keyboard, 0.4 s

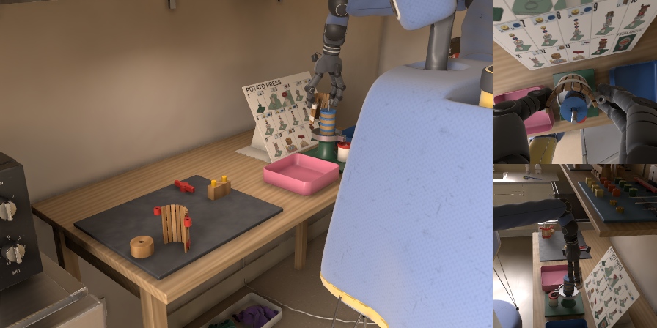R 277 428 1687, -10 99 11, 84 3 55, 81, tips 0 -52 176, 15 50 178, -15 53 178. Base. Camera 645, 0 37 93, 100 0 0

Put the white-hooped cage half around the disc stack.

> d4 f9 s5 k2 l1 x15
